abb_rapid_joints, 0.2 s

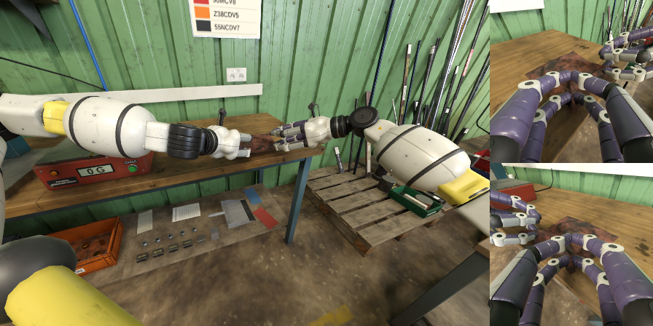R joints 85 11 -67 63 -65 51 -134, 912 200 931, 13 91 -39, 99 -14 0, 0, tips 29 -7 236, 29 11 236, -29 11 235, -29 -14 235. L joints 127 58 -120 132 -146 62 1, 800 331 931, 92 -7 -39, -7 -100 0, 0, tips 29 8 235, 29 -11 235, -29 -10 236, -29 15 236. Torso joints 374. Camera 169 36 1259, 78 34 -53, 40 -91 0
T_ROB_R: MoveAbsJ [85.5,11.2,-67.2,62.6,-64.9,50.9,-133.8], vmax, fine, tool0;
T_ROB_R: g_MoveTo 0.0;
T_ROB_R: Set_thumb [29.5,-7.4,235.6];
T_ROB_R: Set_index [29.5,11.1,236.4];
T_ROB_R: Set_middle [-29.5,10.7,235.2];
T_ROB_R: Set_ring [-29.5,-14.0,235.4];
T_ROB_L: MoveAbsJ [126.9,58.0,-119.6,132.0,-145.7,61.6,0.6], vmax, fine, tool0;
T_ROB_L: g_MoveTo 0.0;
T_ROB_L: Set_thumb [29.4,7.8,234.8];
T_ROB_L: Set_index [29.5,-10.8,235.4];
T_ROB_L: Set_middle [-29.5,-10.3,235.6];
T_ROB_L: Set_ring [-29.5,14.7,235.8];
Set_torso [374.5];

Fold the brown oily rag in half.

T_ROB_R: MoveAbsJ [89.3,13.0,-69.6,66.1,-66.7,49.2,-126.2], vmax, fine, tool0;
T_ROB_R: Set_thumb [29.5,20.3,220.8];
T_ROB_R: Set_index [29.5,-30.2,213.8];
T_ROB_R: Set_middle [-29.5,-26.9,214.6];
T_ROB_R: Set_ring [-29.5,24.4,214.9];
T_ROB_L: MoveAbsJ [131.1,56.4,-118.4,131.4,-138.7,63.7,-1.4], vmax, fine, tool0;
T_ROB_L: Set_thumb [29.4,-18.3,221.3];
T_ROB_L: Set_index [29.5,27.7,214.7];
T_ROB_L: Set_middle [-29.5,30.2,213.8];
T_ROB_L: Set_ring [-29.5,-26.3,214.8];
